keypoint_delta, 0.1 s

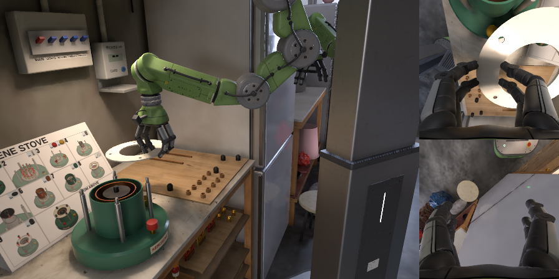R 471 224 1445, 0 100 0, -91 0 -41, 126, tips 18 -74 147, 18 74 147, -18 74 147, -18 -74 147. L -182 340 892, 0 100 0, -90 0 43, 36, tips 19 26 146, 18 -26 146, -18 -26 146, -18 26 146. Base. Camera 542, -1 33 95, 100 4 0

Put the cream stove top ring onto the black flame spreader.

R500500499500500501500500501 L497499477513499494486500506t500480493i499529489m499528490r499470488 B500500500
